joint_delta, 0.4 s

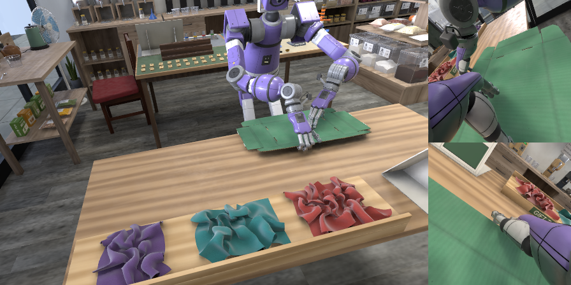R joints 89 14 -57 63 29 -66 41, 691 -62 10, 0 0 -100, 100 3 0, 0, tips 64 96 80, 23 80 105, 5 84 111, -13 79 106. L joints 81 36 -55 95 65 -64 -10, 555 69 32, 2 0 -100, -56 83 -1, 96, tips 15 12 123, 21 -104 125, 4 -106 126, -13 -107 122. Torso joints 381. Base. Camera 1518 -514 658, -82 9 -57, 16 98 -7

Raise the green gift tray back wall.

Rt500500500i500500499m500500500r500500500 L551443496357639453243499t500499500i500498500m500500499 B500500500
